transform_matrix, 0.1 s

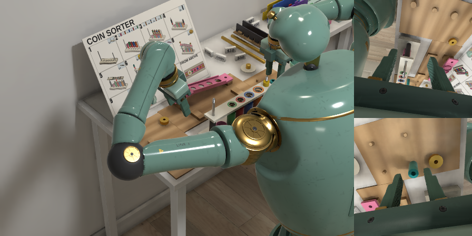R 429 -217 69, 0 0 -100, -100 0 0, 38. L 373 250 211, 1 -34 -94, 100 0 0, 55. Base. Camera -605 1068 1241, 59 -49 -64, -64 -77 0
right matrix: 0.003 -1.000 -0.003 0.429 -1.000 -0.003 -0.003 -0.217 0.003 0.003 -1.000 0.069; gripper: 0.038
left matrix: -0.003 1.000 0.005 0.373 0.942 0.004 -0.337 0.250 -0.337 0.004 -0.942 0.211; gripper: 0.055
base: 0.000 0.000 0.000

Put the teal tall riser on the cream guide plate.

right matrix: 0.004 -1.000 0.000 0.430 -1.000 -0.004 0.000 -0.216 0.000 0.000 -1.000 0.046
